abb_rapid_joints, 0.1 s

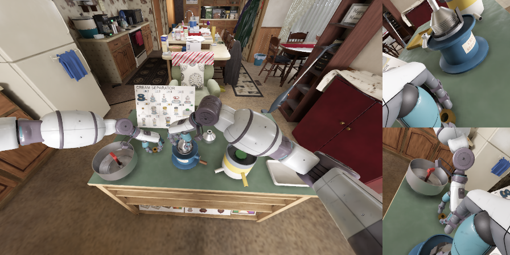R joints 72 33 -58 120 61 -74 4, 571 55 965, 0 0 -100, 37 93 0, 23, tips 22 28 153, 22 88 155, 9 54 93. L joints 106 56 -116 99 111 -28 -46, 656 225 802, 0 0 -100, -35 94 0, 26, tips 20 -31 153, 29 -77 154, 5 -79 154. Torso joints 490. Base. Head 0 45. Camera 191 0 1458, 71 0 -71, 0 -100 0
T_ROB_R: MoveAbsJ [71.7,33.3,-58.2,119.5,61.2,-73.7,3.9], vmax, fine, tool0;
T_ROB_R: g_MoveTo 22.7;
T_ROB_R: Set_thumb [21.6,28.0,153.1];
T_ROB_R: Set_index [22.3,87.8,154.7];
T_ROB_R: Set_middle [8.6,54.2,93.1];
T_ROB_L: MoveAbsJ [105.6,56.0,-116.2,99.0,110.8,-28.2,-46.0], vmax, fine, tool0;
T_ROB_L: g_MoveTo 26.4;
T_ROB_L: Set_thumb [20.4,-31.1,152.7];
T_ROB_L: Set_index [29.4,-76.8,154.2];
T_ROB_L: Set_middle [5.3,-79.1,154.1];
Set_torso [490.4];
Set_base [0.0,0.0,0.0];
Set_head [0.1,44.9];

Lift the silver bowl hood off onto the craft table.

T_ROB_R: g_MoveTo 22.2;
T_ROB_R: Set_thumb [21.4,28.0,153.1];
T_ROB_R: Set_index [22.1,88.2,154.7];
T_ROB_R: Set_middle [8.6,54.2,93.2];
T_ROB_L: MoveAbsJ [105.6,56.0,-116.2,98.9,110.8,-28.3,-46.1], vmax, fine, tool0;
T_ROB_L: g_MoveTo 11.5;
T_ROB_L: Set_thumb [20.5,-51.0,147.4];
T_ROB_L: Set_index [29.3,-69.6,152.1];
T_ROB_L: Set_middle [6.3,-67.1,149.1];
